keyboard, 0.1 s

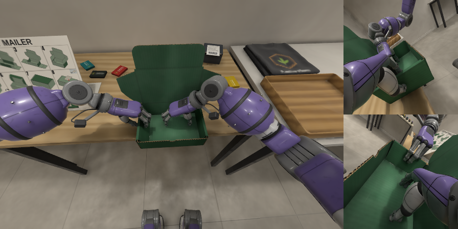R 26 464 282, 0 100 1, -100 -1 6, 81, tips 15 -2 125, 23 95 126, 6 94 124, -10 40 65. L -121 428 253, 23 97 2, -97 23 -7, 16, tips 16 -34 123, 23 -65 125, 6 -65 125, -10 -41 61. Base. Head 0 55. Camera 1261, 0 82 57, 100 0 0

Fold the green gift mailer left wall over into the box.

R> x1 L> x16 thumb 0 -2 -1
